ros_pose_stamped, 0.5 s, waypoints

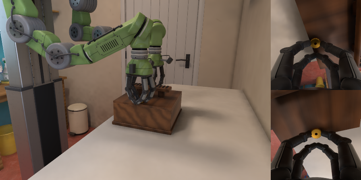R 532 -123 119, 0 -1 -100, 98 -21 0, 18, tips 19 -16 146, 18 19 146, -18 6 146, -18 -4 146. L 519 113 120, 0 -1 -100, -30 -95 1, 19, tips 18 16 146, 18 -19 146, -18 -3 146, -18 7 146. Base. Camera 763 -740 333, -36 90 -26, 93 37 0
right_pose: {position: {x: 0.5321, y: -0.1232, z: 0.1194}, orientation: {x: 0.779, y: 0.627, z: -0.003, w: 0.001}}
right_gripper: {position: 0.0184}
right_thumb: {thumb_x: 0.0187, thumb_y: -0.0159, thumb_z: 0.1460}
right_index: {index_x: 0.0184, index_y: 0.0185, index_z: 0.1460}
right_middle: {middle_x: -0.0184, middle_y: 0.0061, middle_z: 0.1457}
right_ring: {ring_x: -0.0184, ring_y: -0.0036, ring_z: 0.1461}
left_pose: {position: {x: 0.5191, y: 0.1128, z: 0.1199}, orientation: {x: 0.988, y: -0.154, z: -0.001, w: 0.003}}
left_gripper: {position: 0.0186}
left_thumb: {thumb_x: 0.0179, thumb_y: 0.0159, thumb_z: 0.1459}
left_index: {index_x: 0.0184, index_y: -0.0186, index_z: 0.1457}
left_middle: {middle_x: -0.0184, middle_y: -0.0030, middle_z: 0.1459}
left_ring: {ring_x: -0.0184, ring_y: 0.0067, ring_z: 0.1460}
base: {forward: 0.0000, left: 0.0000, turn_left: 0.000}

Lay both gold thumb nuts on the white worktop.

right_pose: {position: {x: 0.5463, y: -0.1222, z: 0.1205}, orientation: {x: 0.496, y: 0.868, z: -0.001, w: 0.002}}
right_gripper: {position: 0.0036}
right_thumb: {thumb_x: 0.0185, thumb_y: 0.0059, thumb_z: 0.1354}
right_index: {index_x: 0.0184, index_y: -0.0129, index_z: 0.1304}
right_middle: {middle_x: -0.0184, middle_y: -0.0234, middle_z: 0.1267}
right_ring: {ring_x: -0.0184, ring_y: 0.0276, ring_z: 0.1249}
left_pose: {position: {x: 0.5204, y: 0.1000, z: 0.1192}, orientation: {x: 0.977, y: 0.215, z: 0.000, w: 0.003}}
left_gripper: {position: 0.0035}
left_thumb: {thumb_x: 0.0189, thumb_y: -0.0015, thumb_z: 0.1379}
left_index: {index_x: 0.0184, index_y: 0.0069, index_z: 0.1347}
left_middle: {middle_x: -0.0184, middle_y: 0.0231, middle_z: 0.1299}
left_ring: {ring_x: -0.0184, ring_y: -0.0187, ring_z: 0.1311}
base: {forward: -0.0001, left: 0.0000, turn_left: 0.000}
